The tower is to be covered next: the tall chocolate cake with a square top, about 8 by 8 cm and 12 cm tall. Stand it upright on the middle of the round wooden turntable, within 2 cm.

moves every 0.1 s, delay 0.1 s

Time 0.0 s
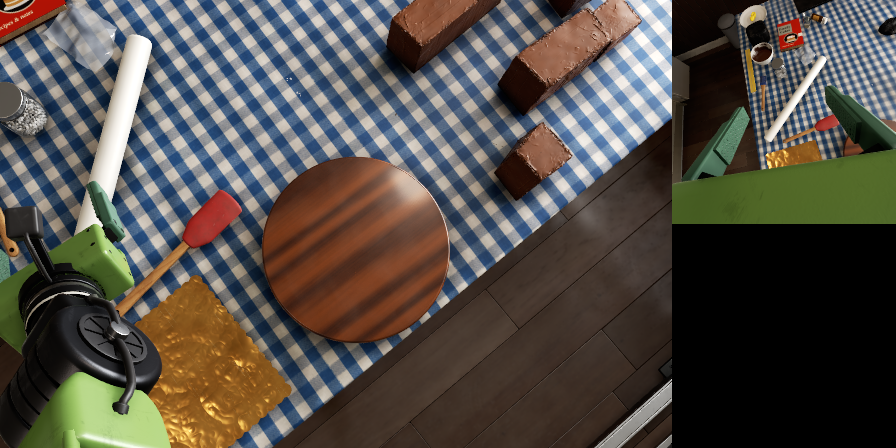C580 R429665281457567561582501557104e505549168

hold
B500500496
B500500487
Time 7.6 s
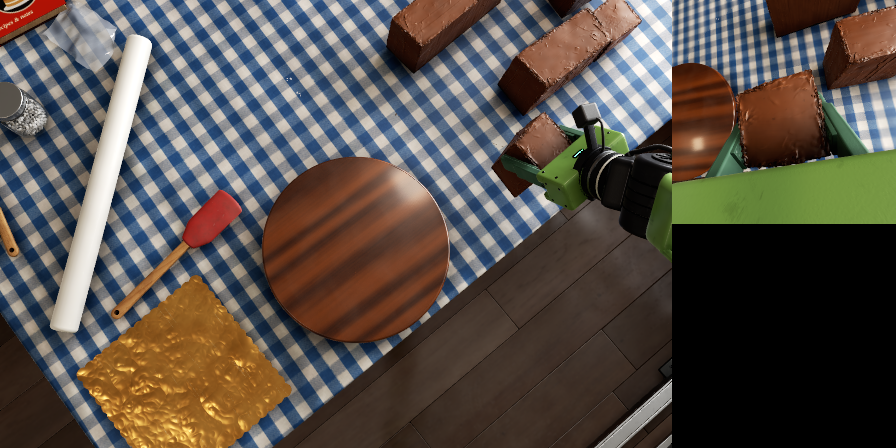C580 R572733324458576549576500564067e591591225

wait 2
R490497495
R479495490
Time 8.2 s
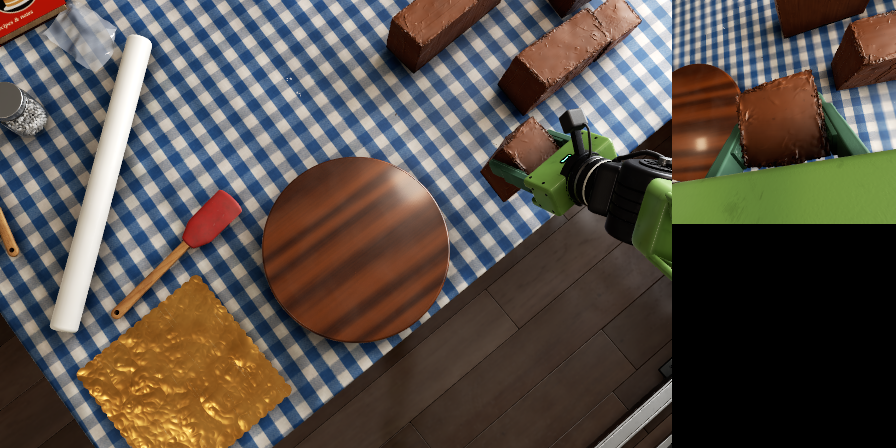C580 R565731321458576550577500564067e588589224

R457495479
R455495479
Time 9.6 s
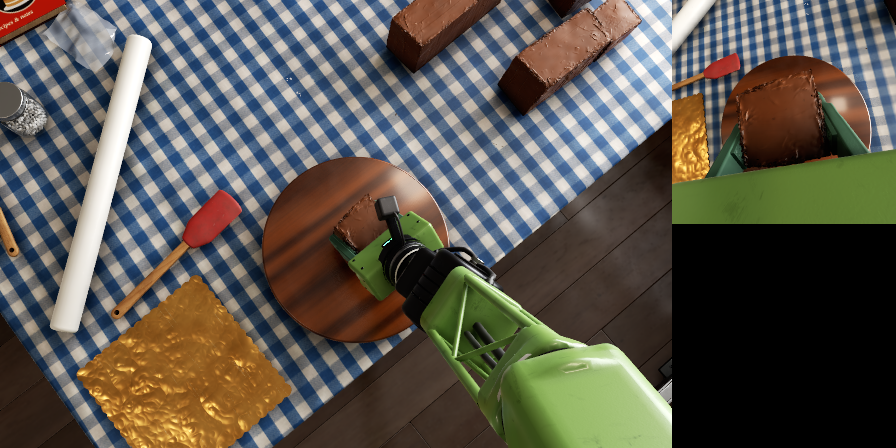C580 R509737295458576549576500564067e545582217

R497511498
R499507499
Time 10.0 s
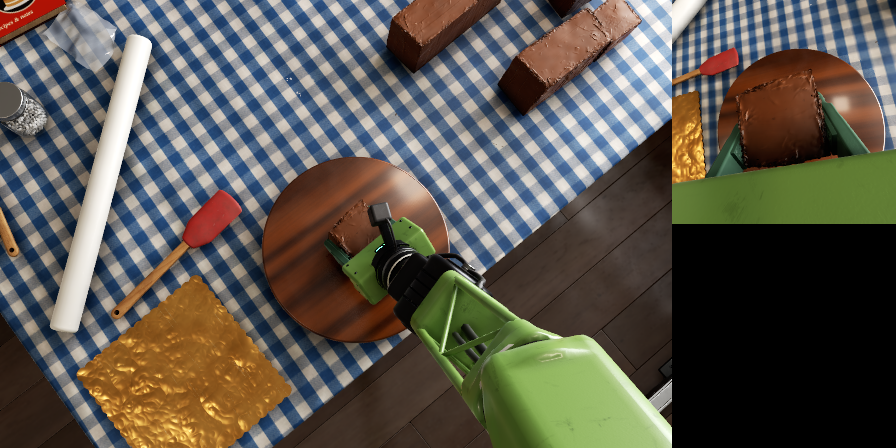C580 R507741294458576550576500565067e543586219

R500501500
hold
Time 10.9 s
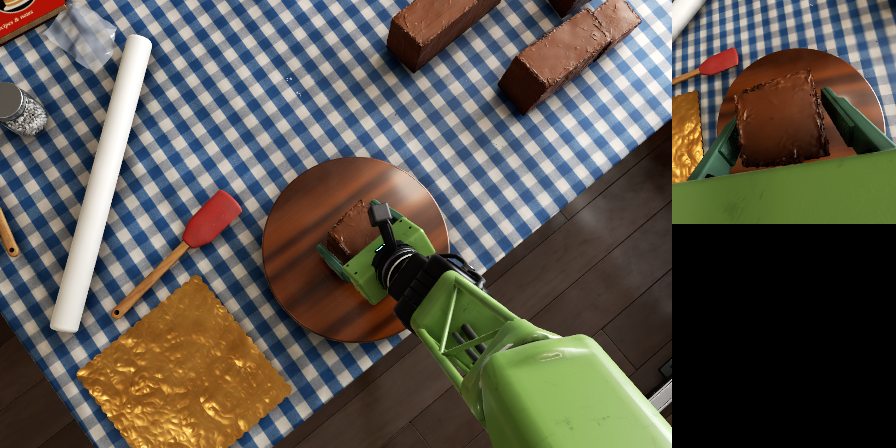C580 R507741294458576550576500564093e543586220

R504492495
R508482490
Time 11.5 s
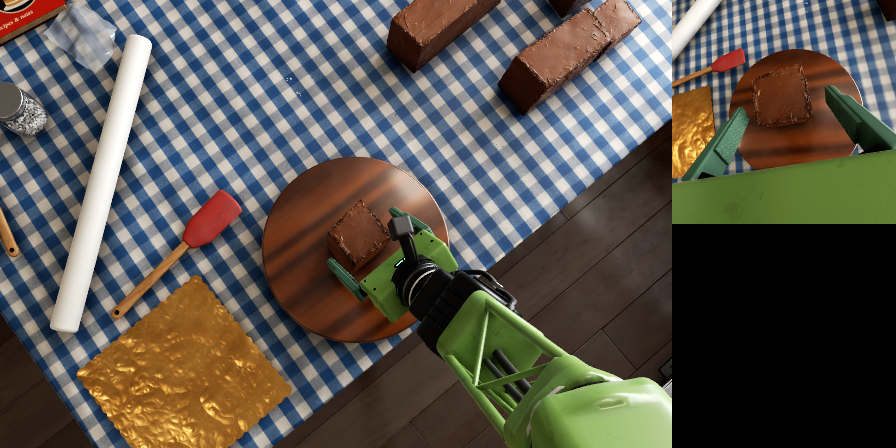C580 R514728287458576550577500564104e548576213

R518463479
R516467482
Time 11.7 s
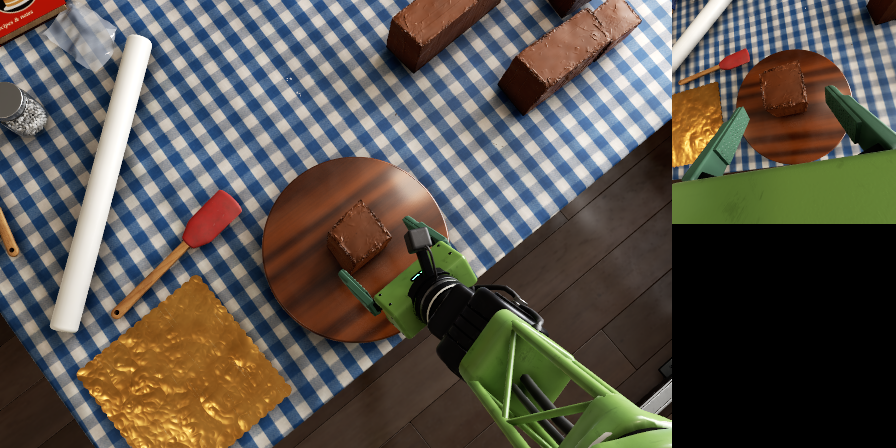C580 R518720282458576550577500564104e551567206

R512474485
R508481489
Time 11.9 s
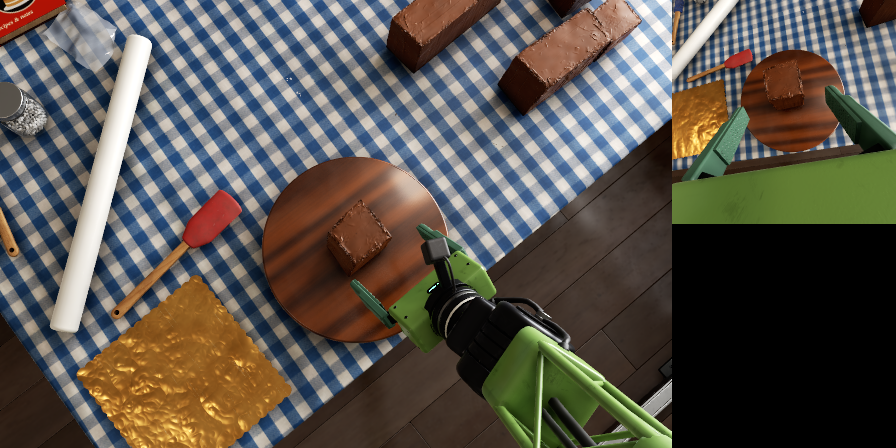C580 R521713278458576550577500564104e554561201

R505491494
R502498499
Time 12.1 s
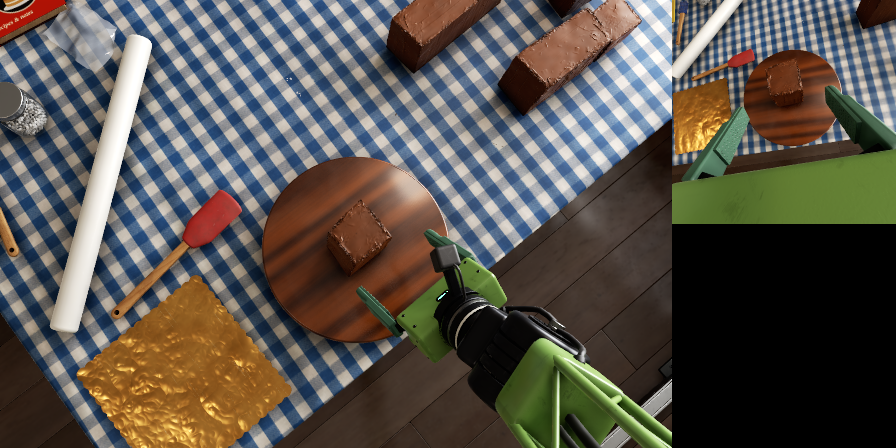C580 R522709276458576550576500564104e556557197

R500500501
hold
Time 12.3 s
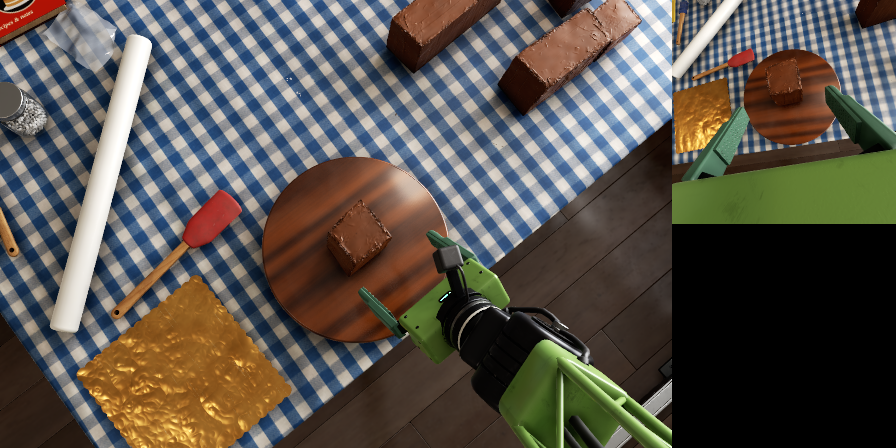C580 R523709276458576550576500564104e557556196

hold
hold
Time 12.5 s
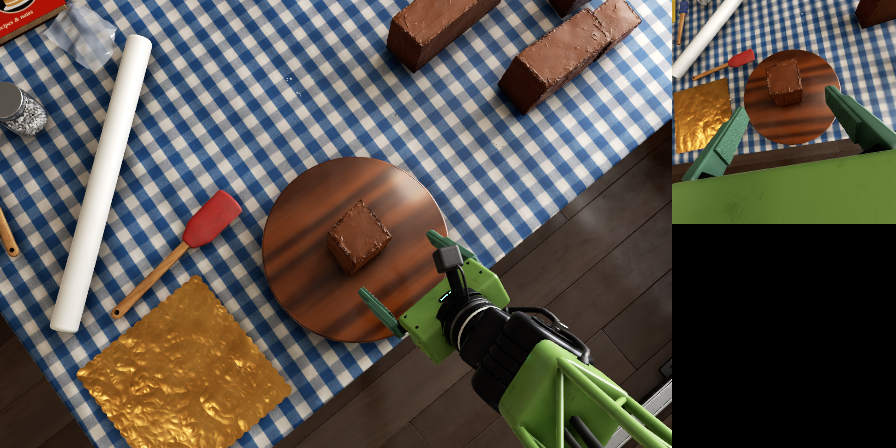C580 R523709276458576550576500564104e557556196

hold
hold
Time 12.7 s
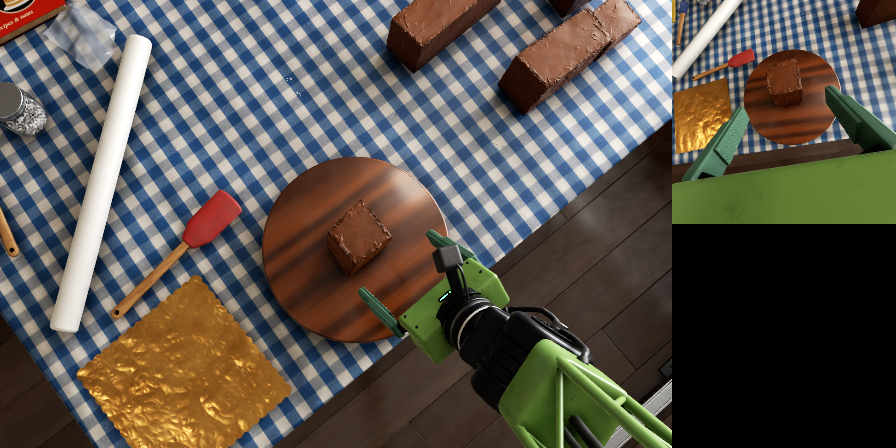C580 R523709276458576550576500564104e556556196

hold
hold
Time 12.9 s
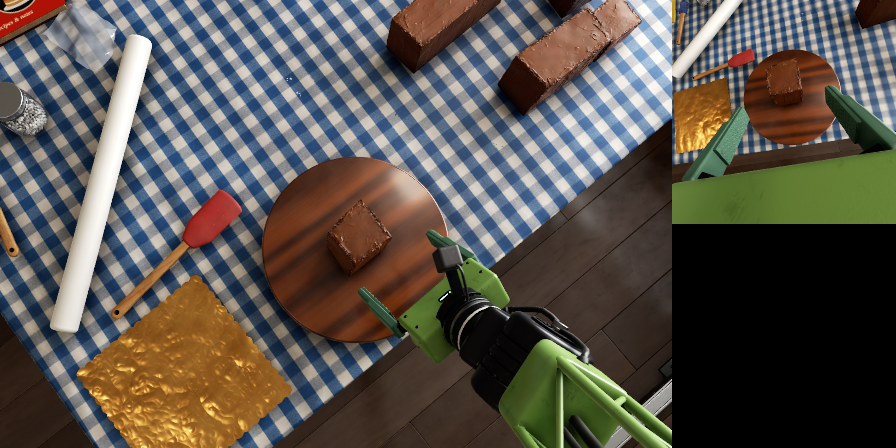C580 R523709276458576550576500564104e556556196

hold
hold
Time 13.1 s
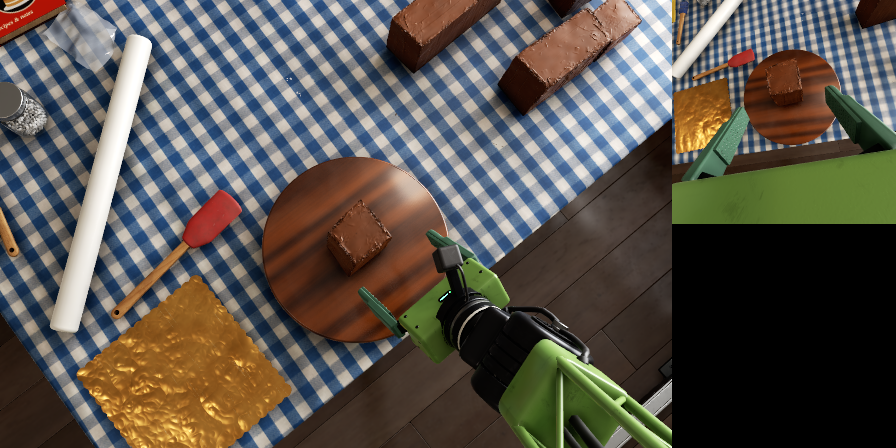C580 R523709276458576550576500564104e556556196

done
